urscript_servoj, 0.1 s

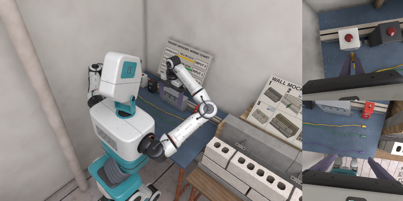R joints 115 18 -70 90 -63 115 -97, 369 -54 320, 0 0 -100, 0 -100 0, 128. L joints 106 59 -115 70 99 -65 8, 592 476 63, 29 0 -96, 0 -100 0, 14. Torso joints 303. Base. Camera -391 -615 1130, 55 52 -66, 69 -72 0
servoj([2.0126, 0.3074, -1.2213, 1.5743, -1.0998, 2.0155, -1.6886]) # right
rq_move(0) # right
servoj([1.8490, 1.0348, -2.0104, 1.2179, 1.7314, -1.1420, 0.1478]) # left
rq_move(228) # left
set_torso([0.303])
set_base([0.000, 0.000, 0.0000])

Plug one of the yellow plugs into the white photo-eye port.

servoj([1.8453, 1.0275, -2.0078, 1.2069, 1.7341, -1.1416, 0.1443]) # left
rq_move(255) # left
set_base([0.000, 0.000, 0.0002])
